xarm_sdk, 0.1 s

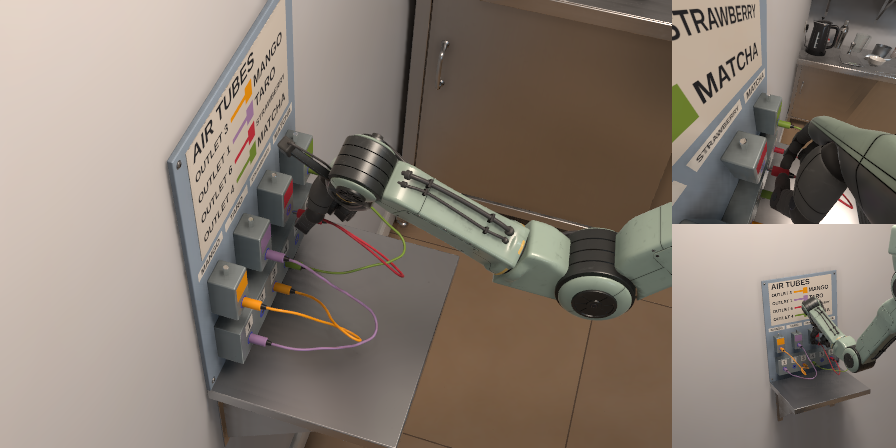R 755 -9 171, 42 19 -89, -10 -96 -25, 1, tips 23 41 129, 26 67 131, 8 55 74, -14 52 66. Camera 421 879 1291, 20 -61 -77, -94 -33 1
arm.set_servo_cartesian([754.9, -9.4, 171.0, -164.1, -22.6, -12.1])
arm.set_gripper_position(4)
arm.move_thumb(23.4, 41.0, 128.8)
arm.move_index(25.9, 66.8, 131.0)
arm.move_middle(8.5, 54.7, 74.4)
arm.move_ring(-13.8, 52.4, 66.3)

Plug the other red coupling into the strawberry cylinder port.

arm.set_servo_cartesian([755.3, -9.8, 170.6, -163.7, -23.8, -11.7])
arm.set_gripper_position(0)
arm.move_thumb(25.0, 52.3, 123.5)
arm.move_index(26.9, 56.7, 125.7)
arm.move_middle(8.5, 54.7, 74.2)
arm.move_ring(-13.8, 52.4, 67.0)
